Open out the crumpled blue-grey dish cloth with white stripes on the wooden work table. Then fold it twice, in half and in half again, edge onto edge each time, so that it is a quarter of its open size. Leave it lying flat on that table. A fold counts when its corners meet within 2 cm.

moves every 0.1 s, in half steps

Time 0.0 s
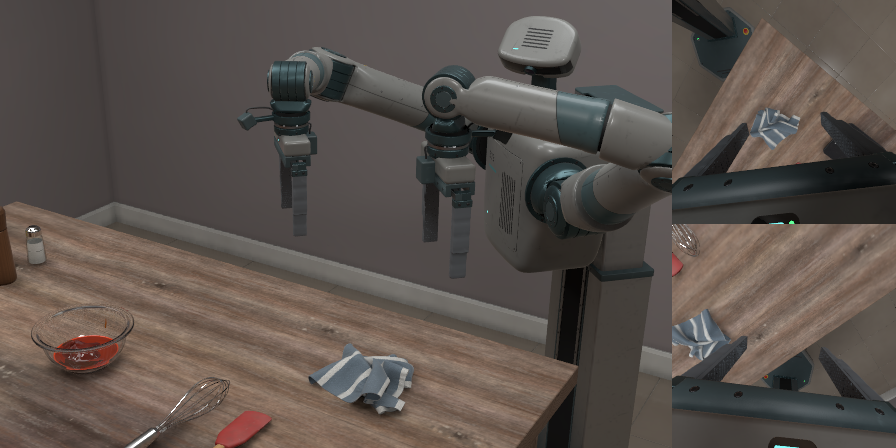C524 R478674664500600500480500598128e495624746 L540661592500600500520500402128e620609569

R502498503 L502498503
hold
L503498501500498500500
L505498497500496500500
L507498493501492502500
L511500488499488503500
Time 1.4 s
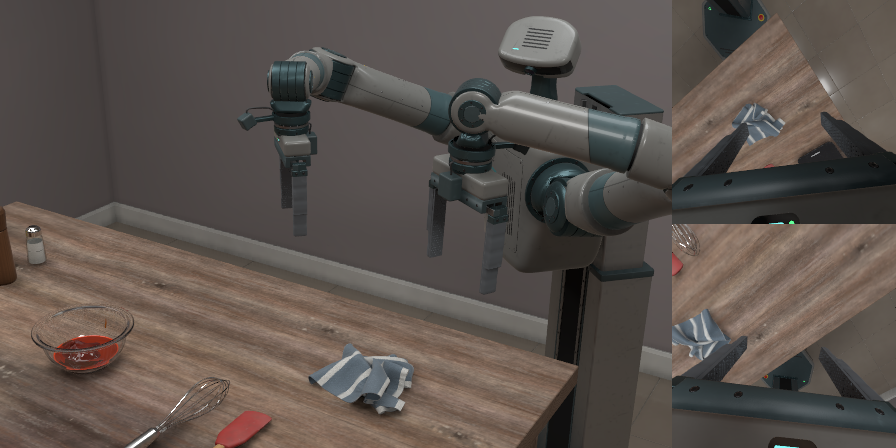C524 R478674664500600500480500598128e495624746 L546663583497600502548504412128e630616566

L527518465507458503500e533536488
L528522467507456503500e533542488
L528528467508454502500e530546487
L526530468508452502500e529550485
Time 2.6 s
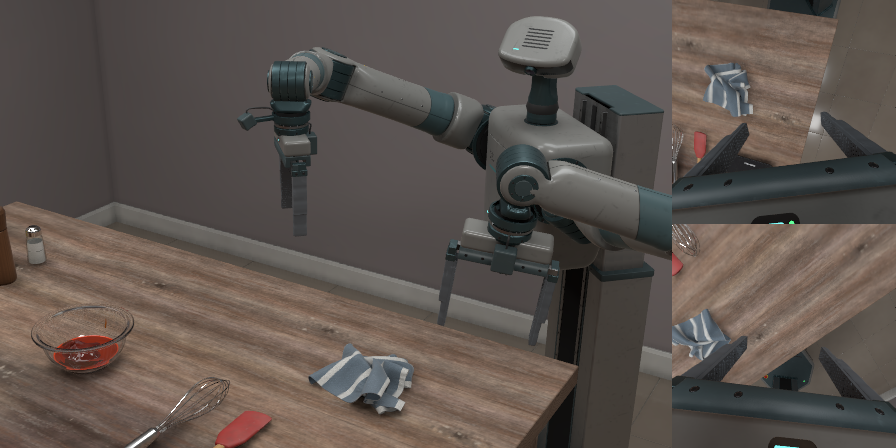C524 R478674664500600500480500598128e495624746 L555682568489598514597513481128e642642559

L489546498511454495500e481564482
L484544501512456492500e473562482
L479542505510456491500e469558482
L475540510509458492500e462558482
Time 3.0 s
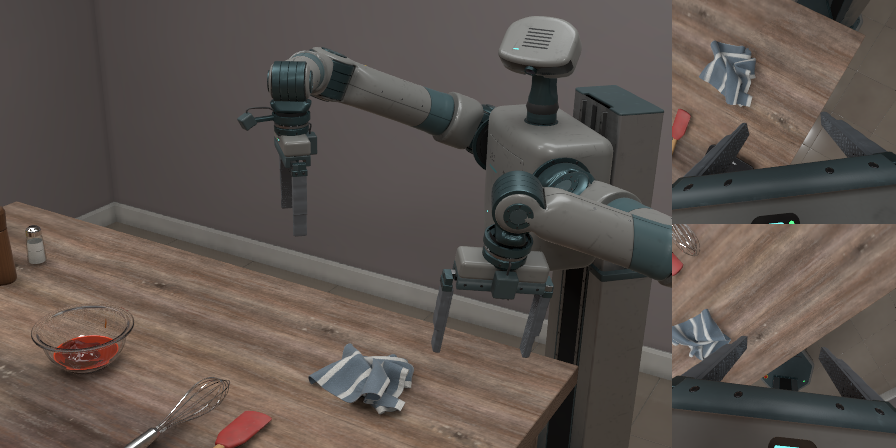C524 R478674664500600500480500598128e495624746 L552690567489598518599510508128e639652556

L472536512506460491500e460552484
L468534514506462491500e457544486
L466530513505462489500e454536485
L464526515503464491500e452530486
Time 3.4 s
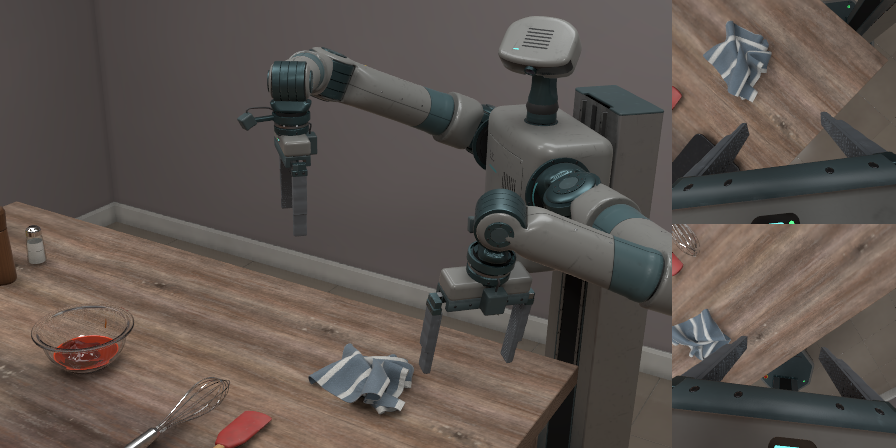C524 R478674664500600500480500598128e495624746 L547696569490598520595503531128e633660554

L462520516502464492500
L462516518501466490500
L463512517499468491500
Re501504494 L463508517497468492500e448510494
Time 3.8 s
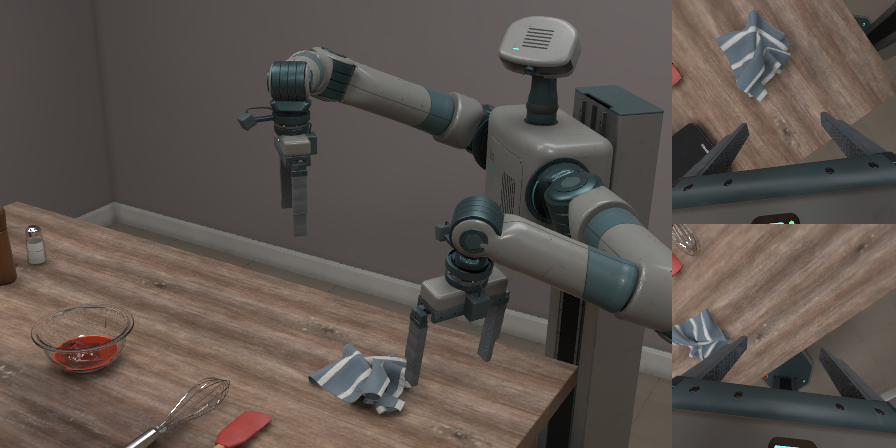C524 R478674664500600500480500598128e495624746 L540699571492598519587498549128e625664553

L465504516497470492500e452504496
L465500516494470492500e450498497
Re501502494 L464498515493470493500e450492497
L467498512493472493500e454490500
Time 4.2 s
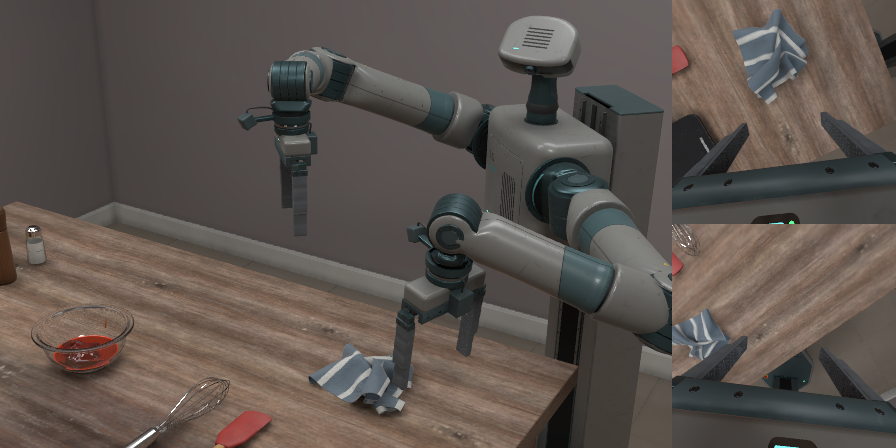C524 R478674664500600500480500598128e495623746 L534700573494599515577495563128e617664552

L471494510492474496500e461490500
L475492510492478496500e464488500
L478490507492480496500e467486501
L481490508493480497500e469486501
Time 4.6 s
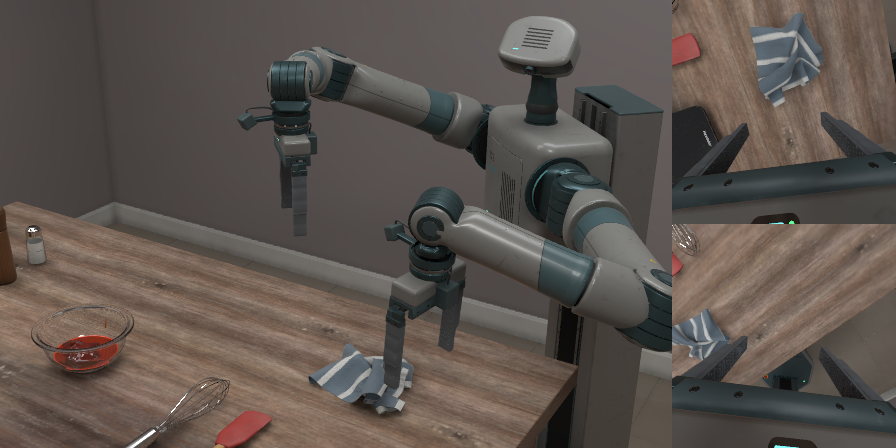C524 R478674664500600500480500598128e495623746 L530700575495599510568496573128e611662552

L483490507493482497500e472486502
L484490506493484500500e477490501
L486490504493486500500e475488502
L489490505494488499500e479488502
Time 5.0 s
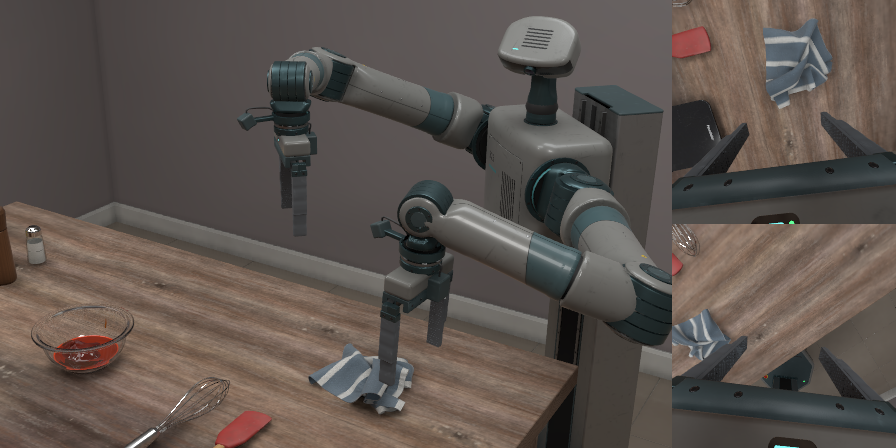C524 R478674664500600500480500598128e495623746 L527698575495600506560498580128e608660552

L492492503496490498500
L495492503497492499500
L497494502
hold
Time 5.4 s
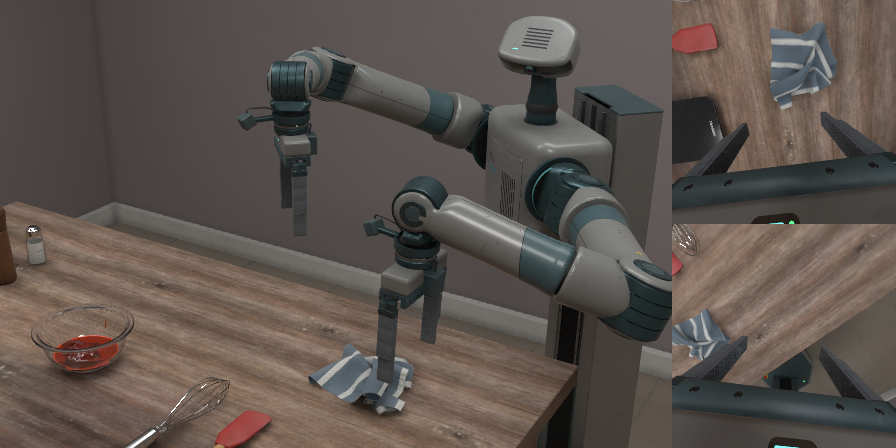C524 R478674664500600500480500598128e495623746 L525697575496600504556499583128e606658552

hold
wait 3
L503496505
hold
L503496505
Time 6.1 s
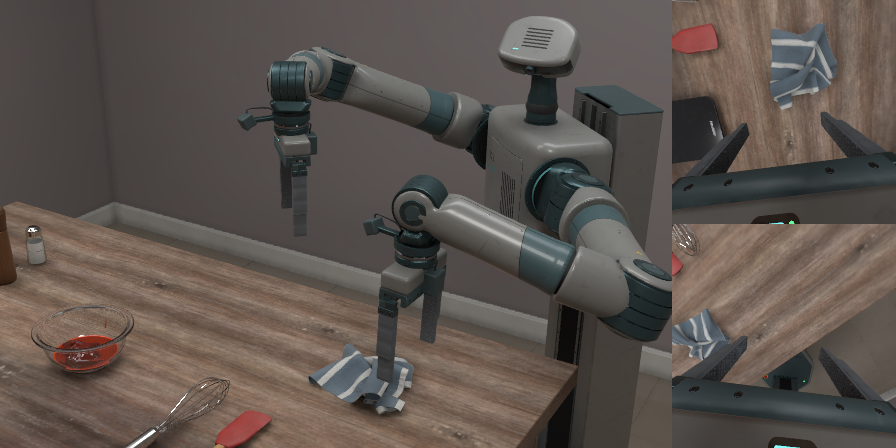C524 R478674664500600500480500598128e495623746 L525697576496600504556500583128e606658552

hold
hold
R513510487498510497474
R528524469497518495460
R545542445496524493460
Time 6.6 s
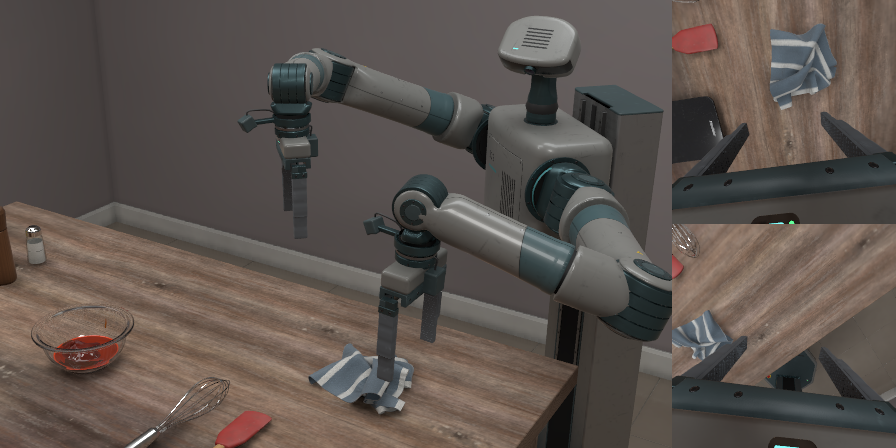C524 R480676662501600499485501599128e495624745 L525697576496600503556500583128e606658552

R558554429494526492460
R567564417494528492500
R572570410494528492500
R574572406493528493460
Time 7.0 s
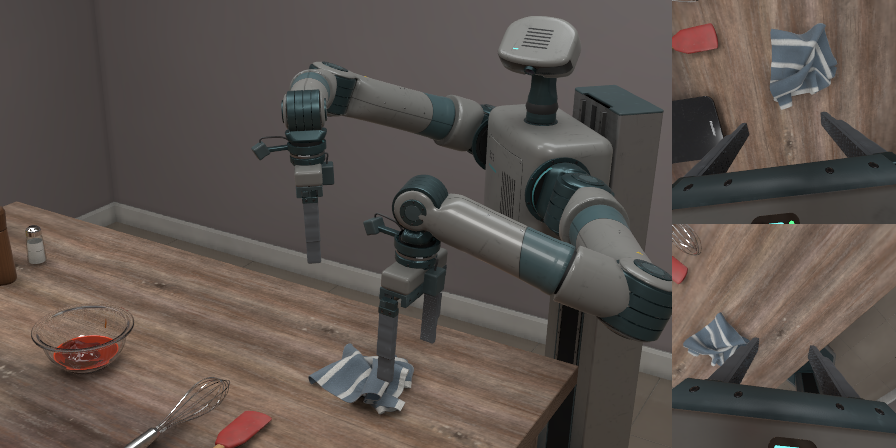C524 R489686649506600496500504600088e496630736 L525697576496600504556500583128e606658552

R573574405493528493460
R572576406492528491460
R570578410493528490460
R562578420493528490480
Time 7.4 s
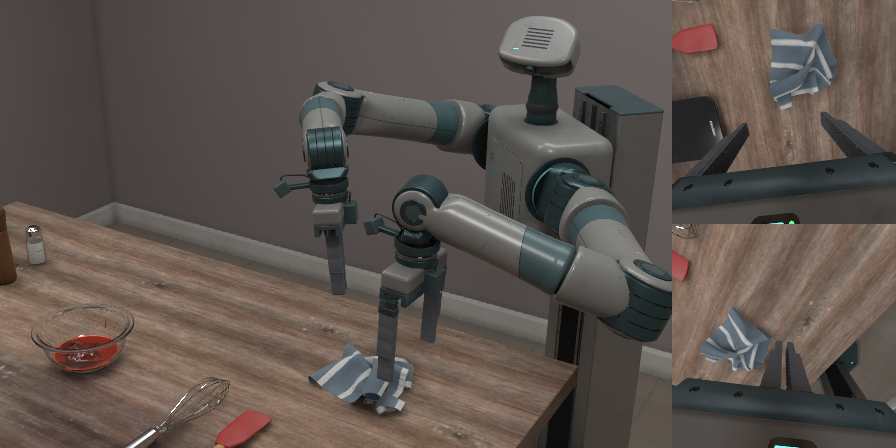C524 R501699633509599492517507598006e500638724 L525697576496600504556500583128e605658552

R551578432493528493500
R534568450493528493500
R523556466493526493500 L501496504
R514534481494520494500
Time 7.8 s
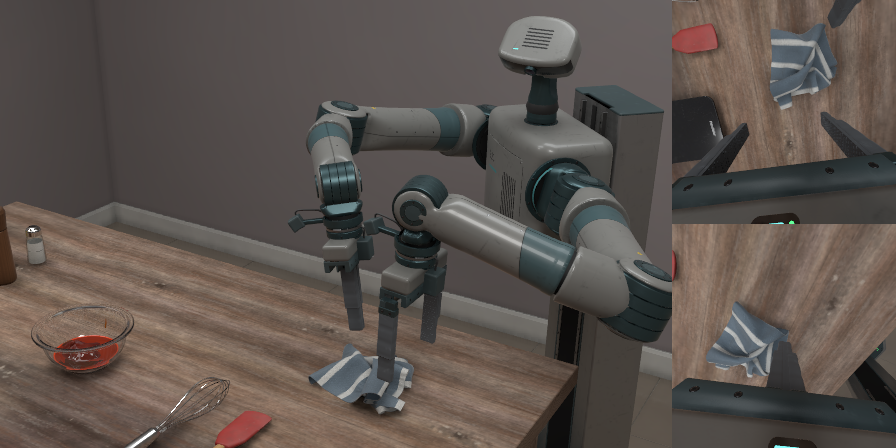C524 R507710623512599488531508595000e502645717 L525697576496600504556500583128e605658552

hold
hold
hold
R501498502500500500500
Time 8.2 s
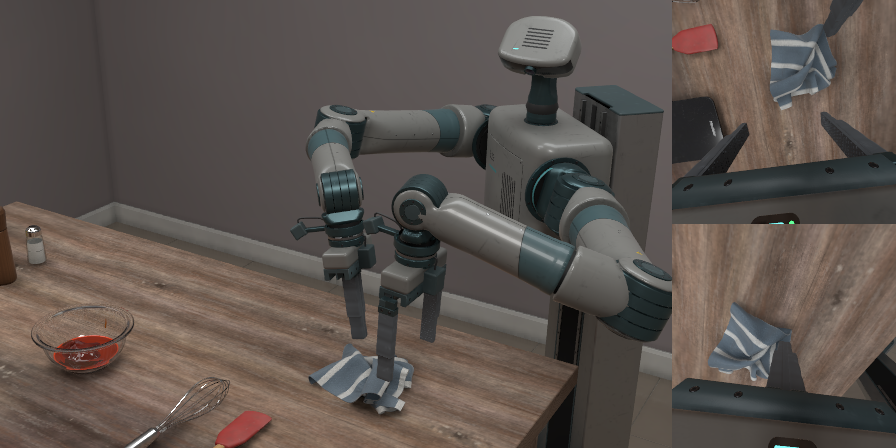C524 R508713621513598485537509592000e501647717 L525697576495600504556500583128e605658552

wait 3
R502498503
hold
R503496505
hold
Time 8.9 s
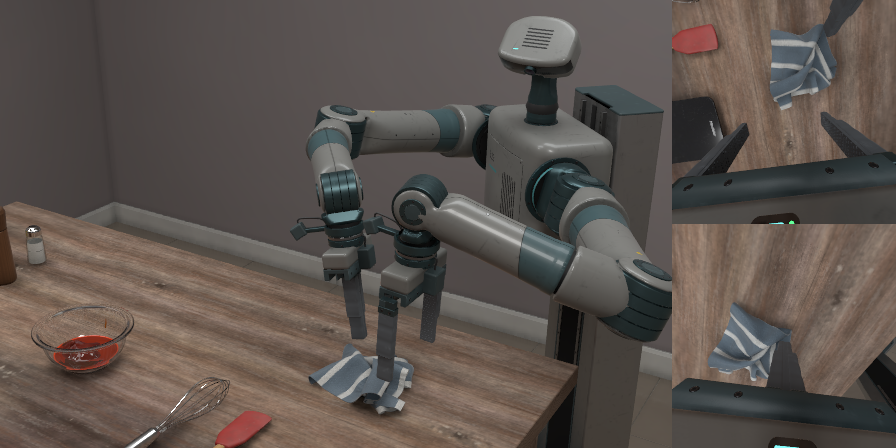C524 R508713621513598485537509592000e501647717 L525697576496600504556500583128e605658552

R503496505
hold
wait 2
R509524499507500496500 L502498506499500503486
R518550495512500492500 L501500512501498504473
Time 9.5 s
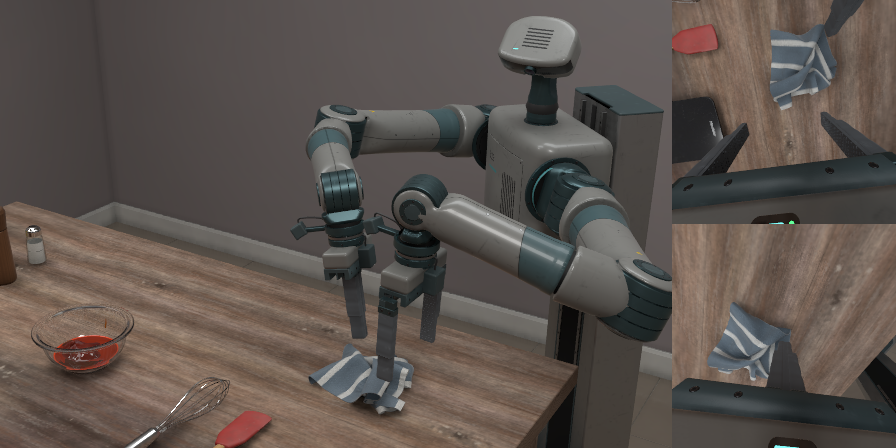C524 R509714622513598486537508592000e501647717 L525697576495600504556500583128e605658552

R522560493512500492500 L501504519503498505500
R518550495 L498506530503500505486
R513534498 L497508543503500505500
R508522504 L495510554503500505487
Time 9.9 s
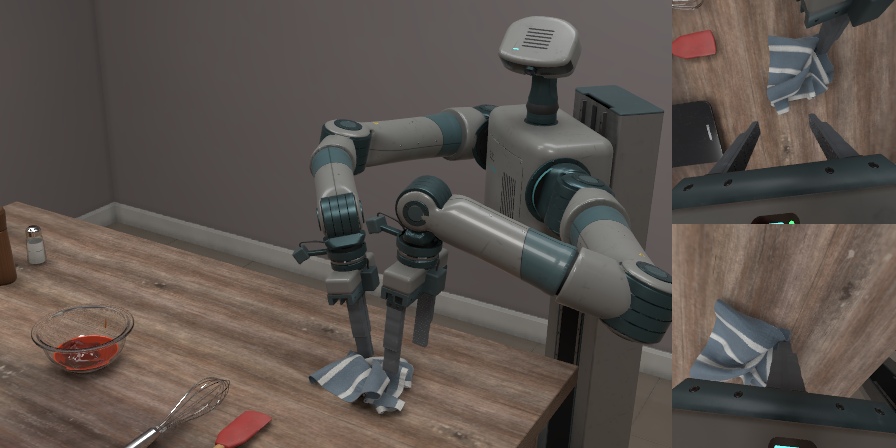C524 R511723620517598491537502593000e504653712 L525698580492600505555500583087e606659552

R502512511e499500503 L492514560504500507500
R502508521e492498510 L492516560504500507486
R497508536 L491518559504500507500
R492508553 L491518559504500507487
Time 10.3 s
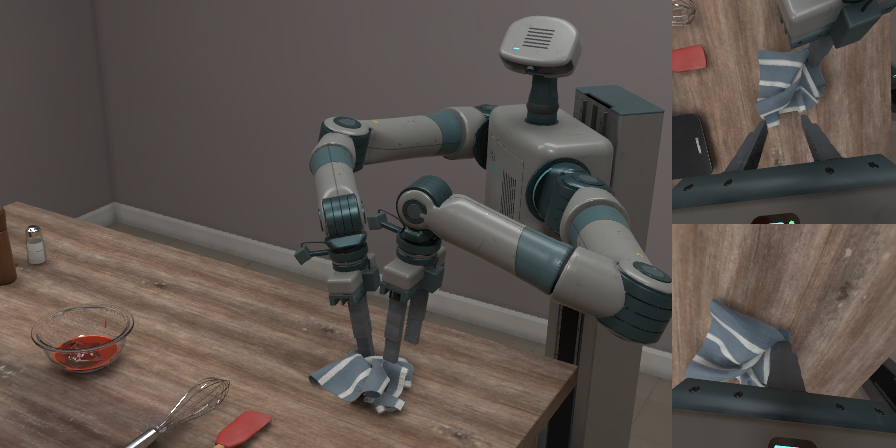C524 R512723622517598490537503593000e502652714 L524701589489599507555500583060e605659552

R487508574 L490518560504500507500
R487508591 L490518560504500507486
R485508599 L490518560504500507500e485496503
R484508602 L489520558
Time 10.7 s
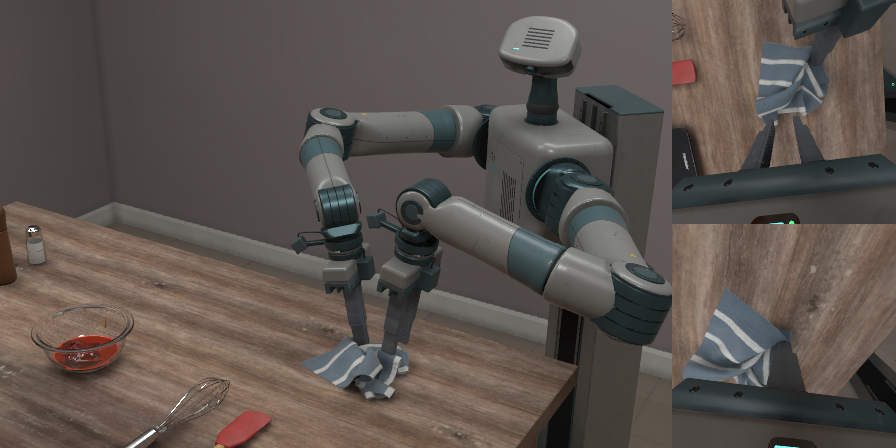C524 R510723634516598490537503593000e495650726 L522705599485598509555500584033e603660552

R485508604 L489520558504500507500
R487508603 L487522557504500507500
R487508595 L487522552504500507500
R489508587 L488518547504500507497
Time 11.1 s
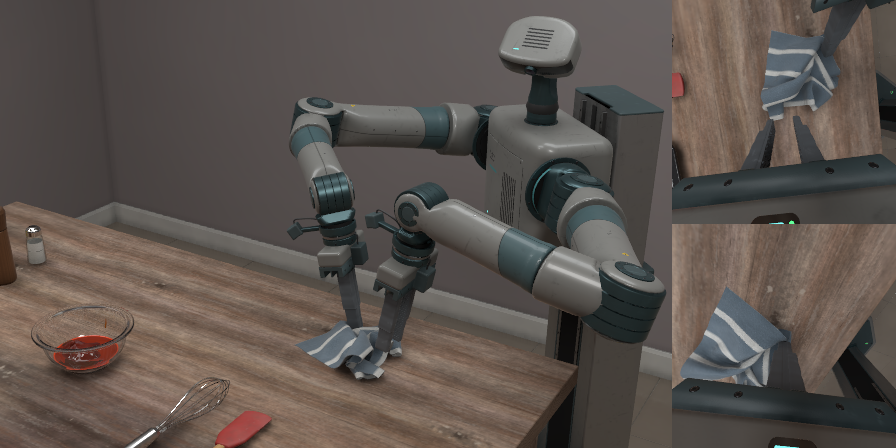C524 R507723650516598490537504593000e489649742 L520709608482598511555501584033e600659553

R490508572 L490514538504500507500
R493508558 L493512529503500505500
R497508538 L495506518
hold
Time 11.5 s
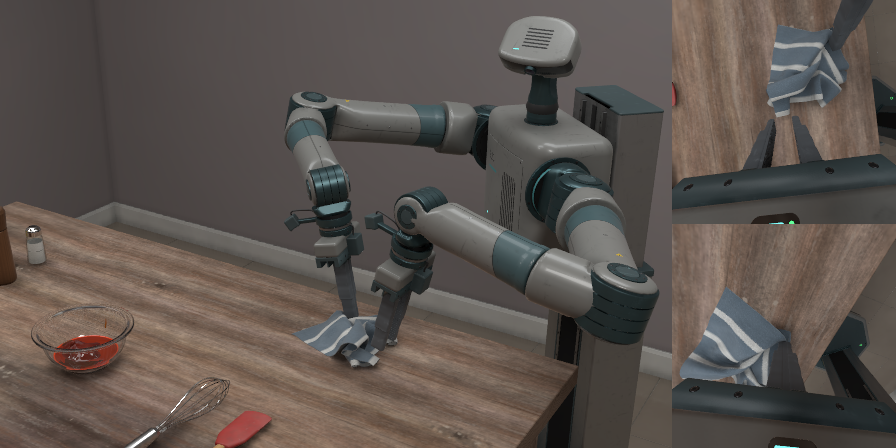C524 R506723659517598490537503593000e486649750 L518711613479597513555500584030e598660553

L501498504501500502500
hold
hold
hold
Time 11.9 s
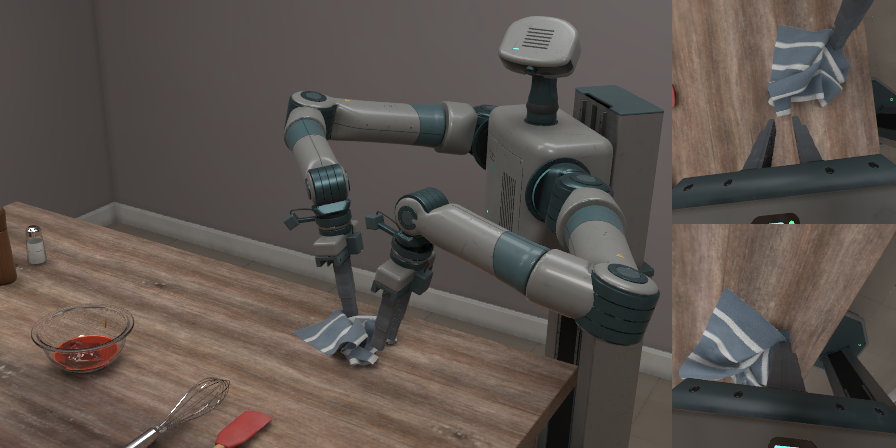C524 R506723660517598490537503593000e486649751 L518711613479597514555500584030e598660553

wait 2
R502496506 L494510502496488491500
R500484507 L488520503492476481500
R496466508 L481528503489468476500
R491452508500500500510 L481528503487466473500
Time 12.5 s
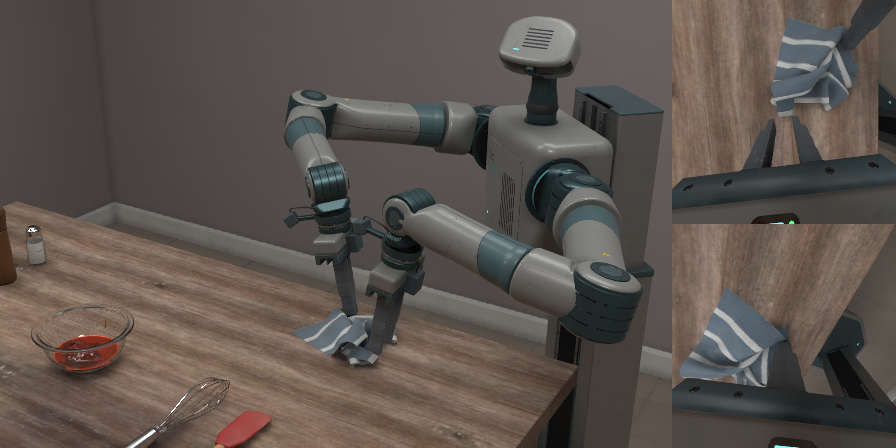C524 R505722661517598491537502593000e486648752 L516714613485599509546499589030e591660554

R486456507500504500507e504470507 L482528502487464473500
R483468507500508500503e502482503 L485530503488466475500
R476478504502512499500e502486503 L489534502492476481500
R469482504503512501505e501494502 L494536502
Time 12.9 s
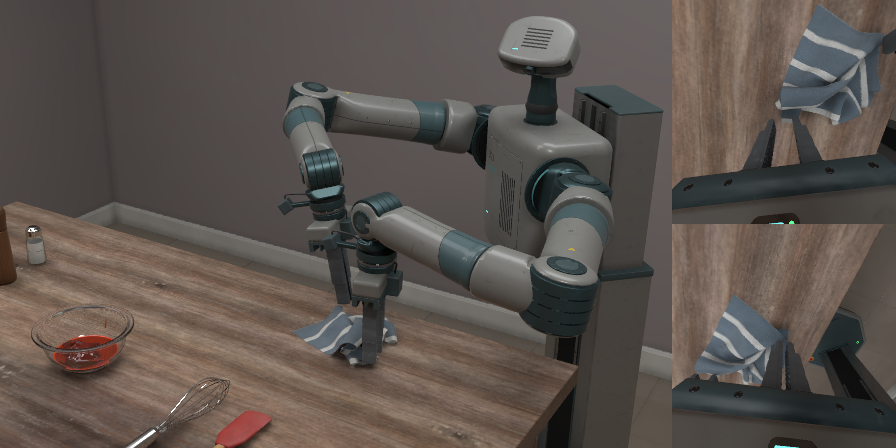C524 R502716661517598490541502591006e486644753 L513719613499600501529499596030e578659558

R463482503503512501500e501496502 L500532500
R461482502501512502504e501494502 L503524501
R459482504501514502500e501498497 L503514505
R458482502502514499503e501500494 L504506509498500501495
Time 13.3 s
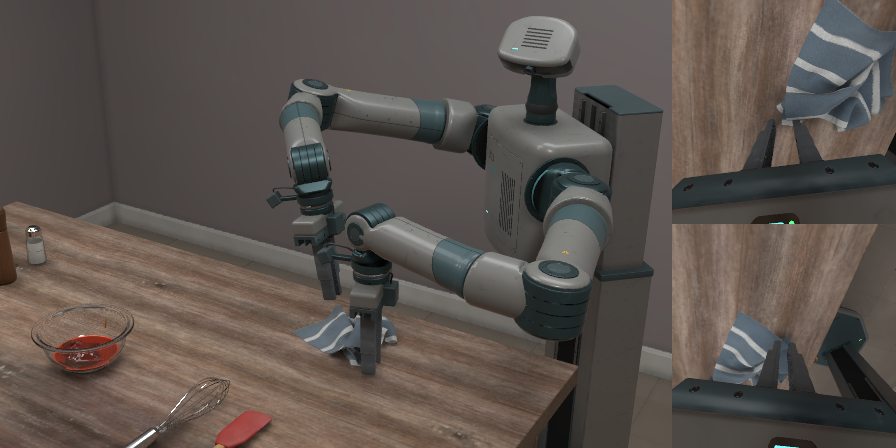C524 R497713661516598491546501589014e487642753 L513724613501600500527499596030e577661558

R457482497502514499500e502502489 L503502512
R458484495502512499503e504498488 L502502511500500500494
R457486490501512502500 L504502509
R459488486501514502504 L504502509500500500494
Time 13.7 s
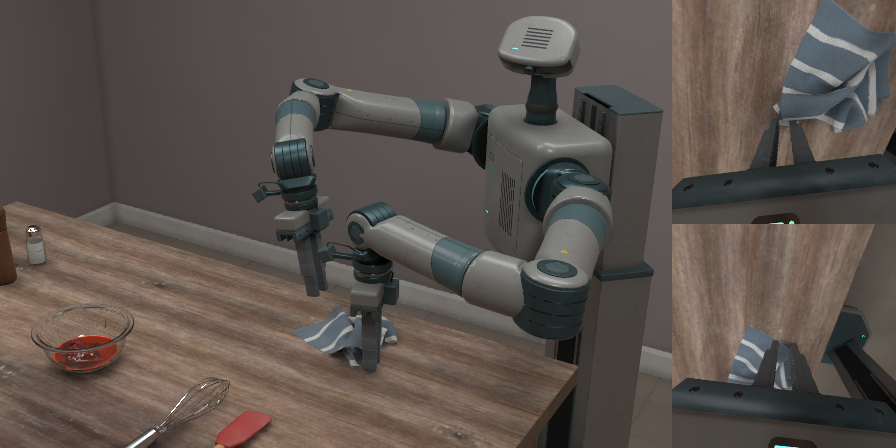C524 R488711661516598490554500584020e487642752 L513724614500600500527500596019e576661558

R461490481501514502500 L506502513
R463492477501514502503 L503502512499500498496
R467494472503512501500 L503502512
R473498467503512501504 L503502508500500500495
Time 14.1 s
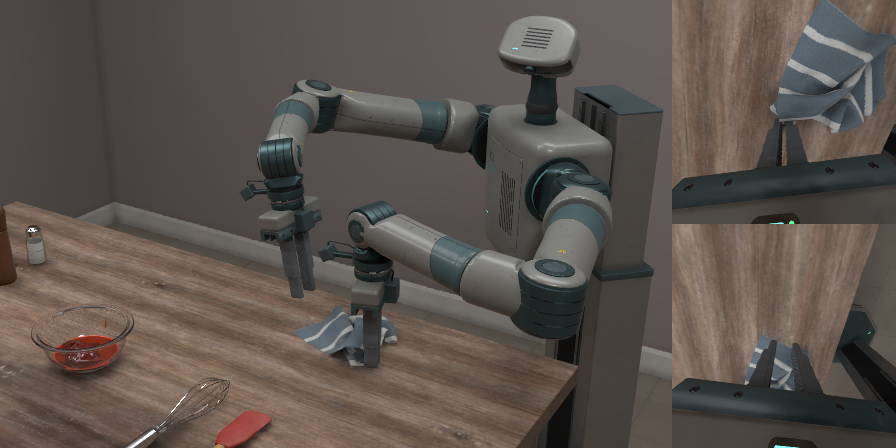C524 R483709657515598490560499580027e488642747 L514724616501600500527500596008e575661558

R480502463501512502500
R485506460501514502500
R492510460501514502500 L503500505
R499512460500514500500 L502496503
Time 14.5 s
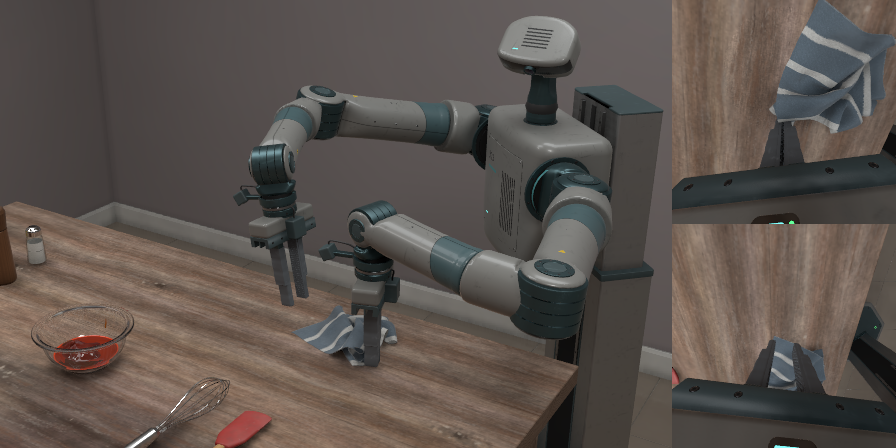C524 R479710650514599491566498575031e491643739 L514724616500600500526500596002e576661558

R506514459500514500500 L503486501502500503500
R515514461500512500500 L505476497507500510500
R518514466501512502500 L512466492511500517500
R522512471501512502500 L517460486515500522500
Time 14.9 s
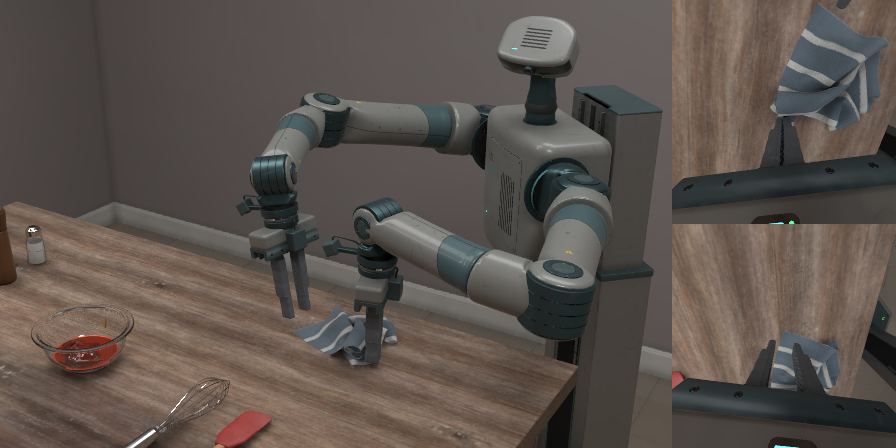C524 R480713643514599490571497570031e493645733 L514721615496600503526498596002e580661557

R519510478501514502500 L525460483516500523500
R516508484502514499500 L525464483516500523500
L521476488510500518500
L510486493
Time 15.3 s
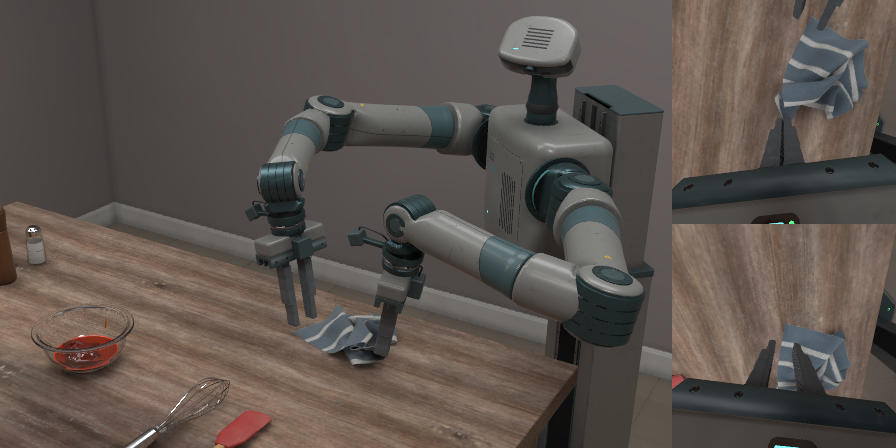C524 R483715640513599490576496565031e494646729 L518715612483598512527493596002e595661553

L504494499502500503500
hold
hold
hold
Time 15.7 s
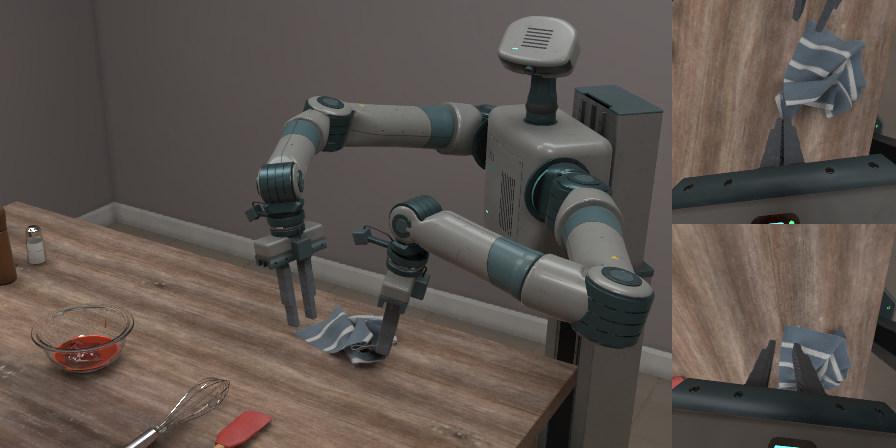C524 R482715640513599490577496564031e494646729 L518715612482598513527492596002e597661553

hold
hold
R504498502
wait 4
R504514502503498505500
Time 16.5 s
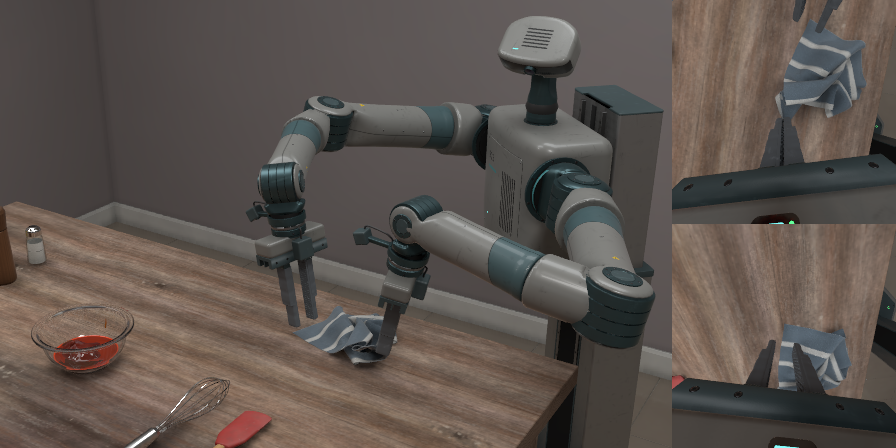C524 R483715639513599490577496564031e495646729 L518715612482598513527492596002e597661553

R506532501504498507500
R506544501504498507500
R504544502
R502536503
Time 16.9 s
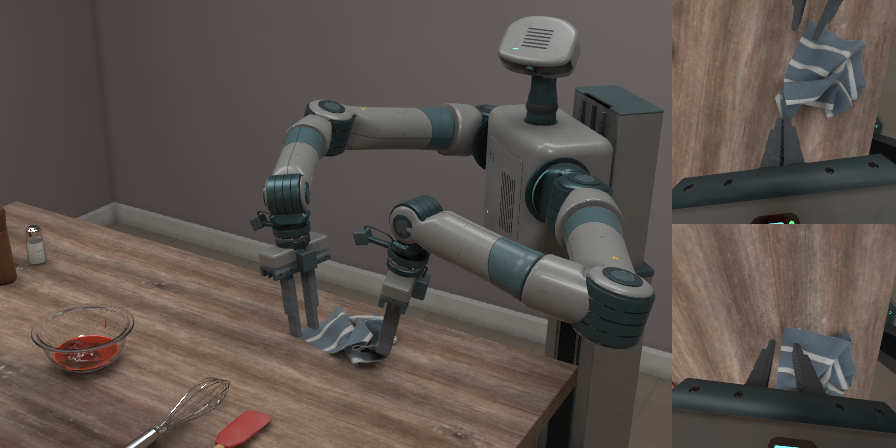C524 R483721639510599493576497565031e495648728 L518715612482598513527492596002e597661553

R502526503
R504514507502500499500
R507506507502500499493
R509506510503500498500
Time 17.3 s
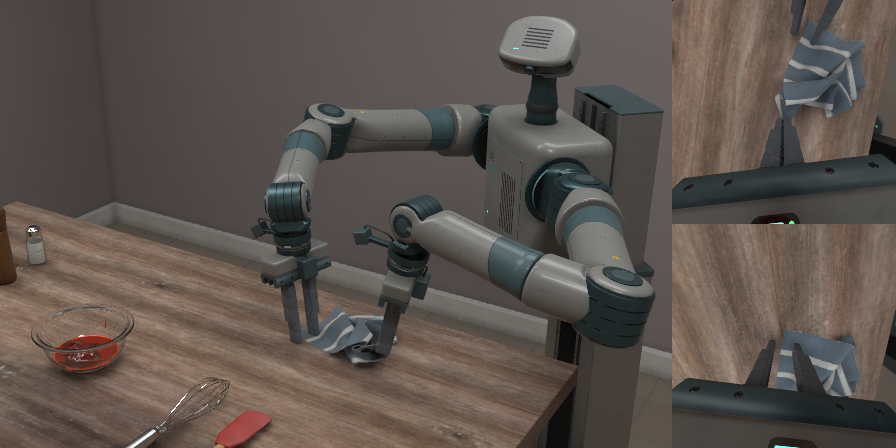C524 R483724639510599493576497565031e495649727 L518715612482598513527492596002e597661553

R513506513502500496485
R514506514502500496500
R513506513502500496493
R512506511
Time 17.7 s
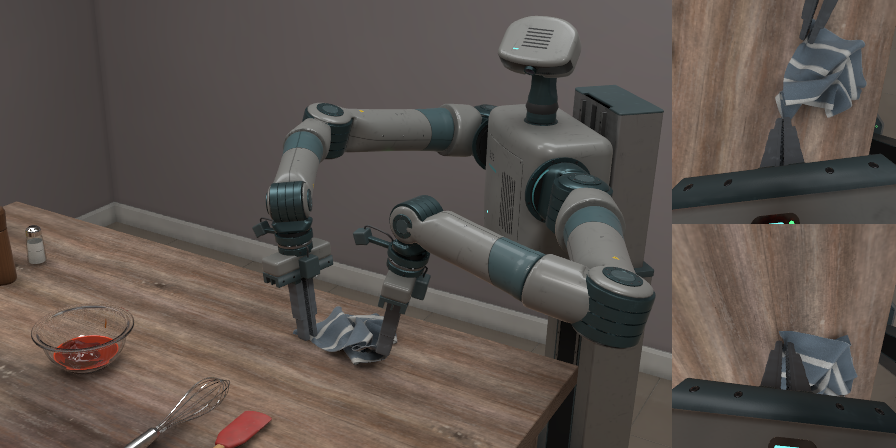C524 R485724641511599494576495565007e494649728 L518715612482598513527492596002e597661553

R510504508502500499495
hold
R505502504
R505500504
R505496504
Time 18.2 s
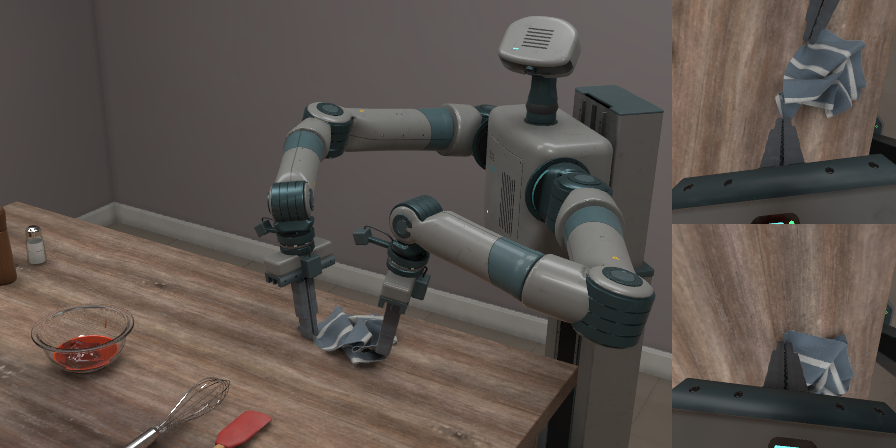C524 R486724641511599495576495565002e494649729 L518715612482598513527492596002e597661553

R504486502
R502474503
R502460503
R502454503
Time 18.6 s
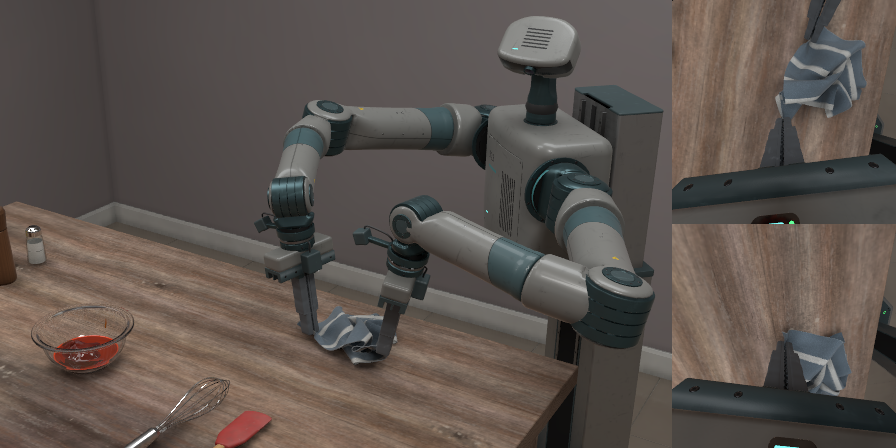C524 R486721641512599495576495565002e494647729 L518715612482598513527492596002e597661553

R502464503
R501478502
R501490502
hold
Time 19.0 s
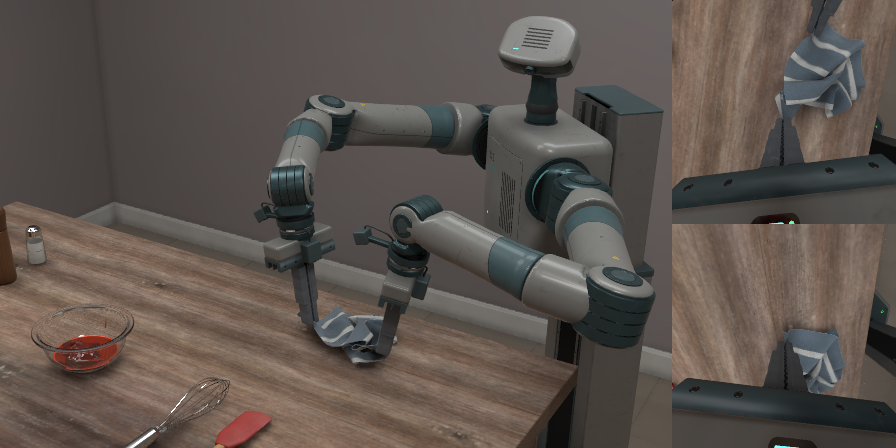C524 R486716642512599495576494565002e495645729 L518715612482598513527492596002e597661553

hold
E498500
E481500
E452500
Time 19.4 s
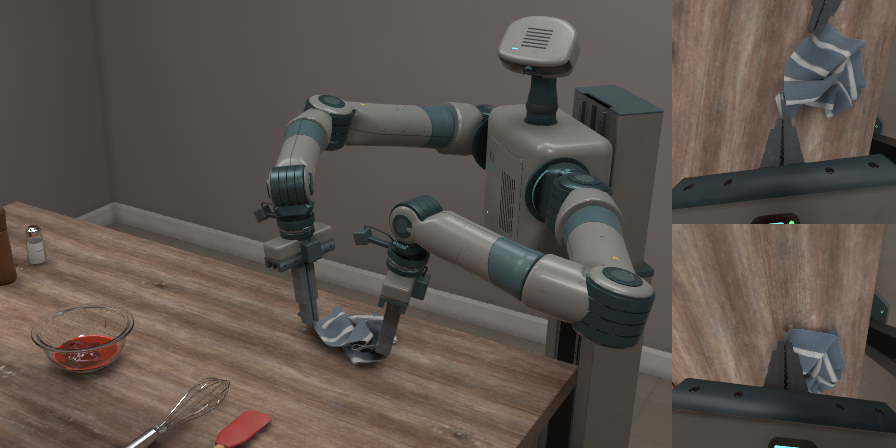C524 R486716641512599495576494565002e495645729 L518715612482598513527492596002e597661553

E420500
E399500
E398500
E418500
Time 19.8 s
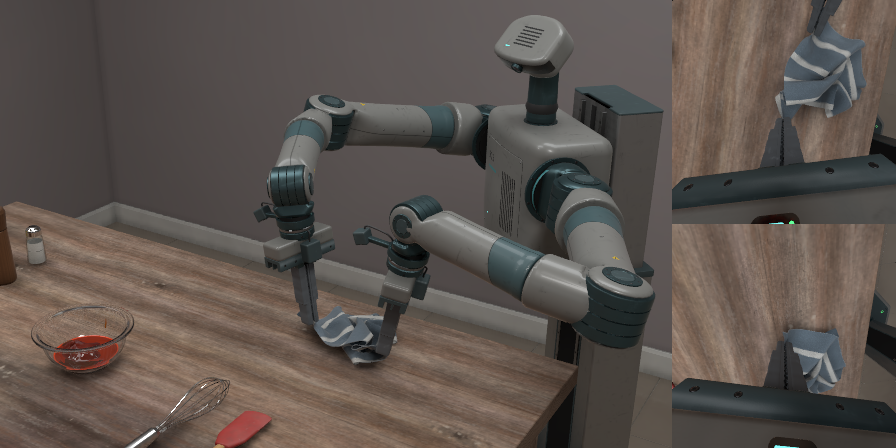C524 R486716641512599495576494565002e495645729 L518715612482598513527492596002e597661553

E450500
hold
hold
hold
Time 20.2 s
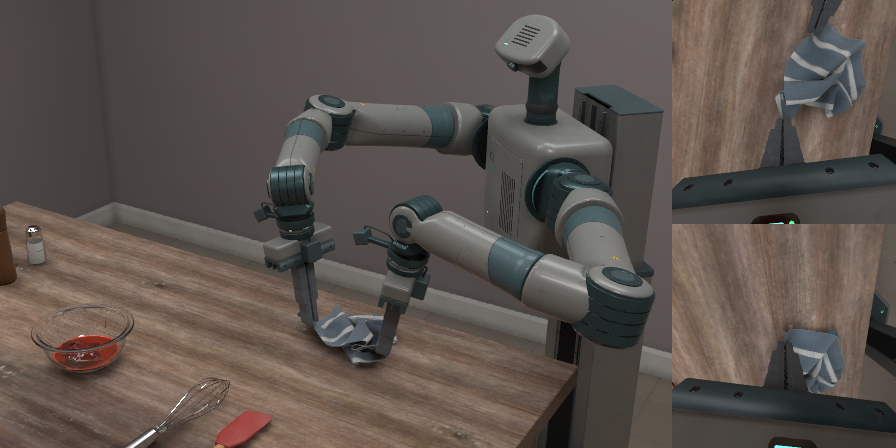C524 R486716641512599495576494565002e495645729 L518715612482598513527492596002e597661553

hold
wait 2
R498478514499496502500 L503478512498504499500
R492456529499492502500 L502458525495508496500e467478505
R484426548500490504500 L504428541493510495500e450466509
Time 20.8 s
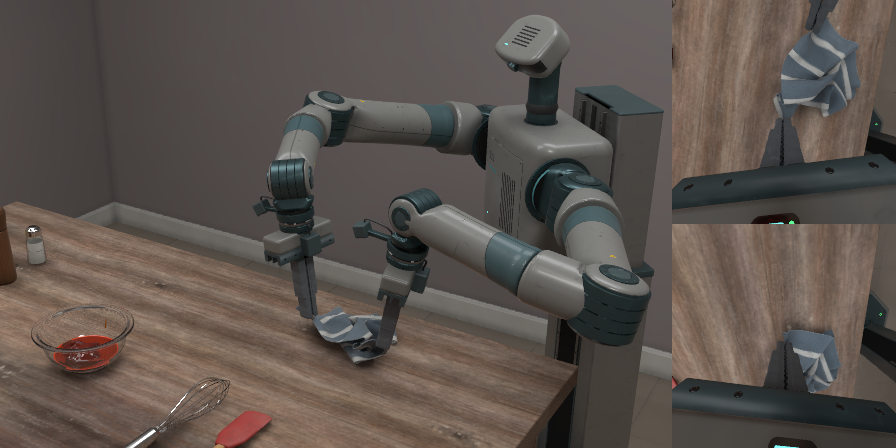C524 R485712644511599495574495567002e494643731 L518711614483598512530493595002e596660553

R479408563500490504500 L503408554493512495500e436452516
R475392572500490504500 L504392561494512493500
R476384577501490503500e500432556 L505386563494512493500
R475380578501490503500 L506382566494512493500
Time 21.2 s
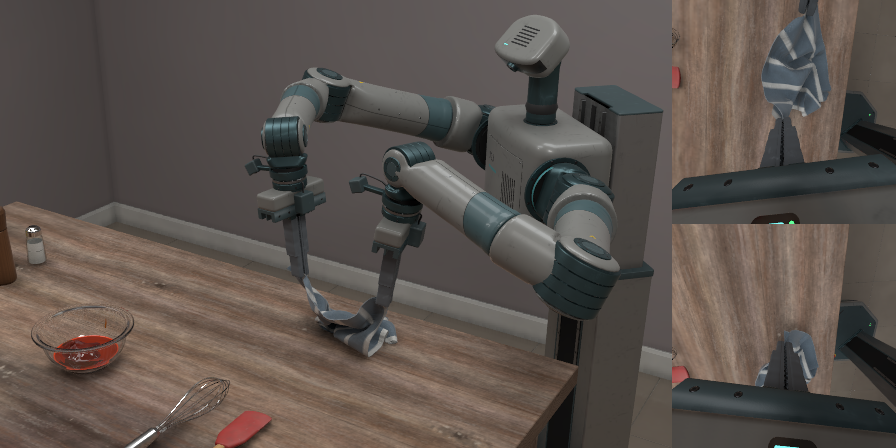C524 R481698653509599495571497570002e493633740 L519696622487599510535495594002e584651557

R474378580503490503500 L507382569493512495500
R475380583502488505500 L509382571494512493500
R475382587500488504500 L509386576494512493500e427420549
R478390597500488504500 L512392584496512494500e430416557
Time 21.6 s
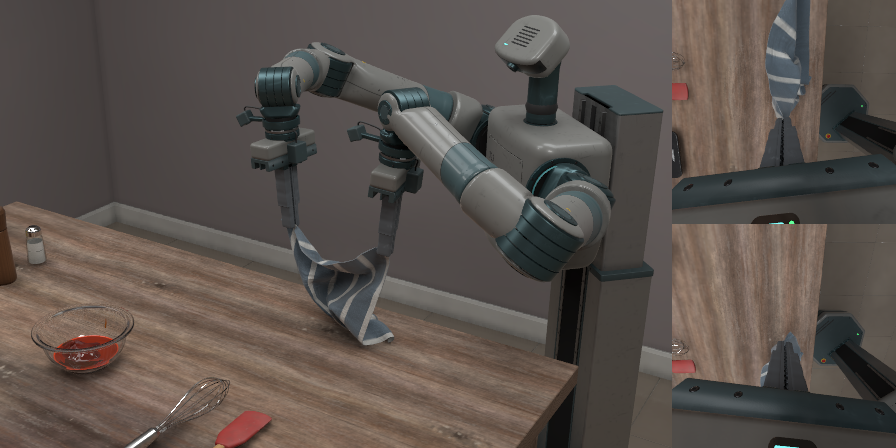C524 R476676668506600496566499575002e494622751 L520675635491599507542497591002e572639564

R480396602501490503500 L514398593495512496500
R483404610503490503500 L517406601493512495500
R487410616503490503500 L519412608493512495500e434412578
R493422621502490505500 L520422615494512493500e448398586
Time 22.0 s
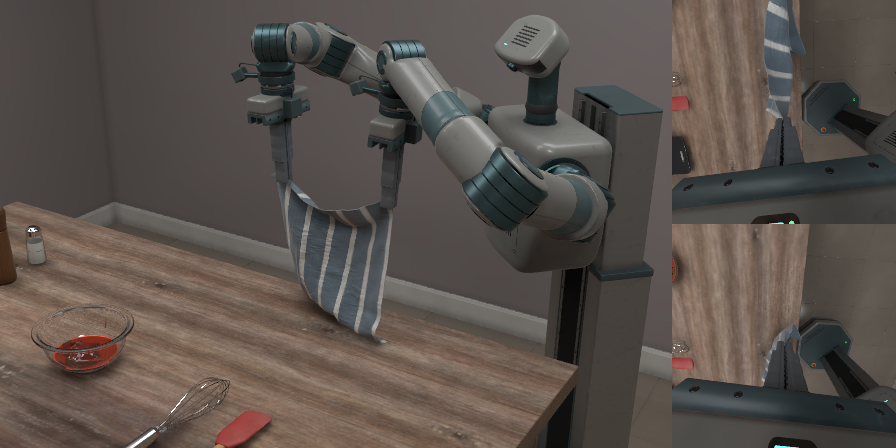C524 R474662684505600497562499579002e495614765 L522661649494600504547499588002e560624575

R500430622500490504500e512466599 L519432622496512494500e453400593
R505442615500490504500e522460596 L518446621496512494500e453414595
R507454605501490503500e526462587 L516456614495512496500
R507466586502492501500 L512468592
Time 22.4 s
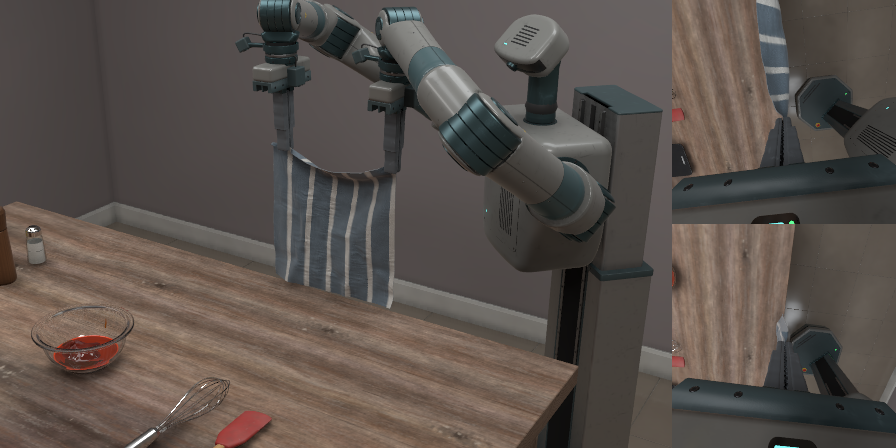C524 R474651705502600497557501582002e499608782 L525651670497600501554500584002e553609591

R506476566502494501500 L509478571
R505486539 L506488542501502498500
R503492519 L505494519
L504496506
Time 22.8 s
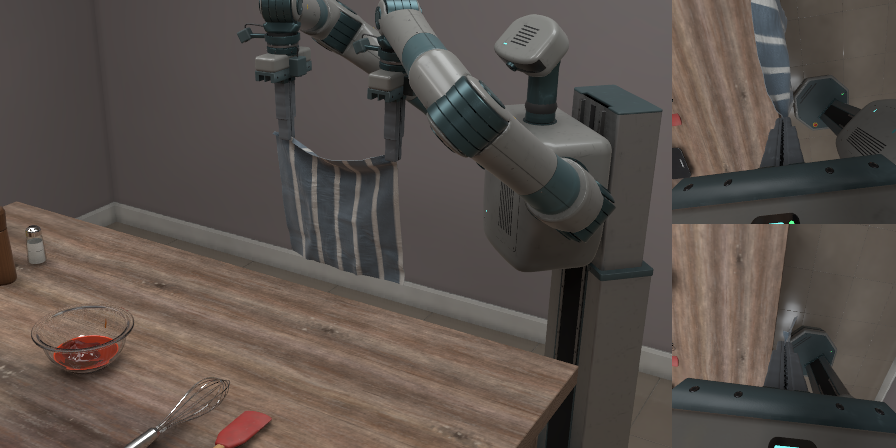C524 R474649712502600498555501583002e501606789 L526649678498600501555500584002e549604598

R504498502
hold
hold
hold
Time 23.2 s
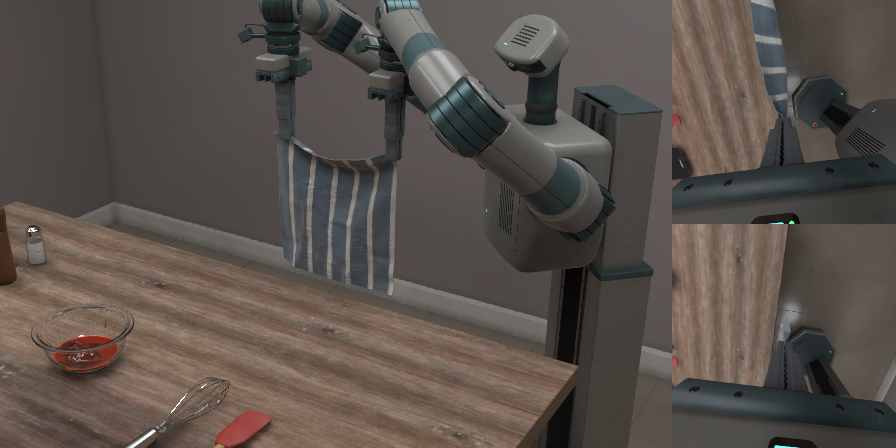C524 R474649712502600498555500583002e501606789 L526649677499600501555500584002e549604599

hold
R502500501 L503500499
hold
hold
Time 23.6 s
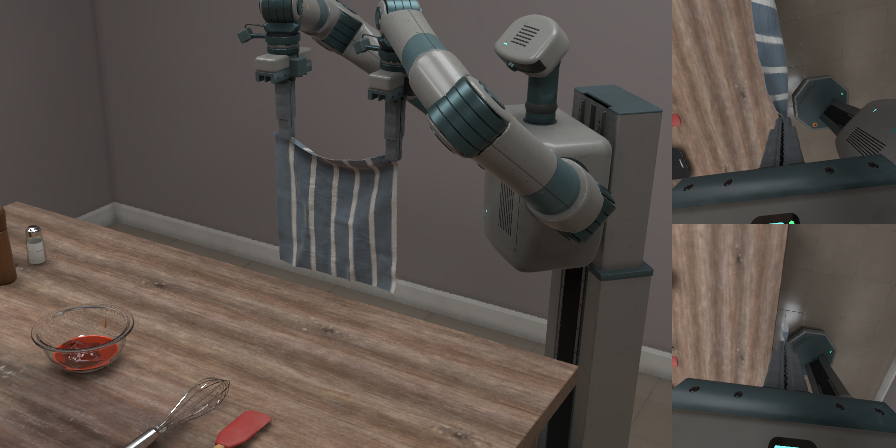C524 R474649712502600498555500583002e501606789 L526649677498600501555500584002e549604598

hold
R502498501
hold
hold
